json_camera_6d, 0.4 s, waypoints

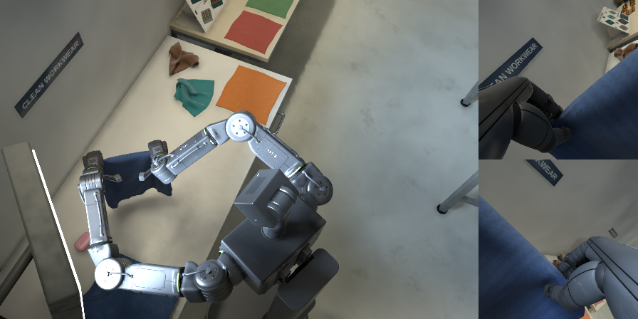R -309 -22 1606, -14 17 97, -30 -95 12, 3, tips 16 32 104, 16 50 106, 4 47 105, -11 43 102, -23 43 92. L -500 11 1581, -12 16 98, 24 96 -13, 4, tips 13 -31 104, 17 -47 106, 4 -46 105, -11 -43 103, -24 -42 92. Base. Camera 2641, 3 -49 -87
{"right": {"position": [-0.309, -0.022, 1.606], "rotation": [-0.943, 0.275, -0.188, -0.300, -0.946, 0.123], "gripper": 0.003, "thumb": [0.016, 0.032, 0.104], "index": [0.016, 0.050, 0.106], "middle": [0.004, 0.047, 0.105], "ring": [-0.011, 0.043, 0.102], "little": [-0.023, 0.043, 0.092]}, "left": {"position": [-0.500, 0.011, 1.581], "rotation": [0.964, -0.216, 0.155, 0.237, 0.963, -0.130], "gripper": 0.004, "thumb": [0.013, -0.031, 0.104], "index": [0.017, -0.047, 0.106], "middle": [0.004, -0.046, 0.105], "ring": [-0.011, -0.043, 0.103], "little": [-0.024, -0.042, 0.092]}, "base": [0.000, 0.000, 0.000]}

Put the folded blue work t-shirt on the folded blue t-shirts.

{"right": {"position": [-0.309, -0.023, 1.606], "rotation": [-0.943, 0.275, -0.188, -0.300, -0.946, 0.123], "gripper": 0.000, "thumb": [0.015, 0.051, 0.096], "index": [0.017, 0.036, 0.101], "middle": [0.003, 0.041, 0.103], "ring": [-0.011, 0.041, 0.102], "little": [-0.023, 0.043, 0.092]}, "left": {"position": [-0.500, 0.010, 1.582], "rotation": [0.964, -0.217, 0.155, 0.237, 0.963, -0.130], "gripper": 0.000, "thumb": [0.015, -0.050, 0.096], "index": [0.017, -0.035, 0.100], "middle": [0.004, -0.041, 0.102], "ring": [-0.010, -0.041, 0.102], "little": [-0.024, -0.042, 0.092]}, "base": [0.006, -0.017, 0.119]}
